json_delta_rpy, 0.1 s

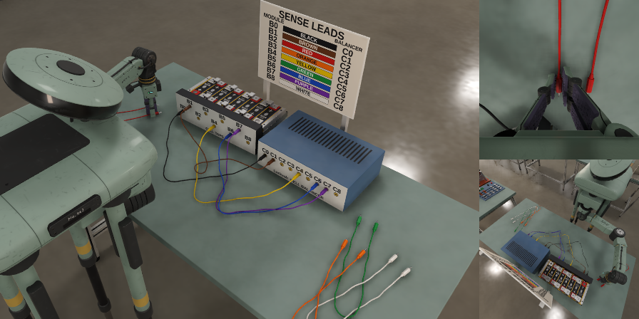R 659 433 18, 0 0 -100, 50 87 0, 10. Base. Camera -273 -847 1138, 56 49 -67, 66 -75 0

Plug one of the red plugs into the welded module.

{"arm": {"position": {"x": -5.0, "y": -9.3, "z": 16.0}, "rotation": {"roll": 0.0, "pitch": 0.0, "yaw": 2.0}, "grip": 0.00}}
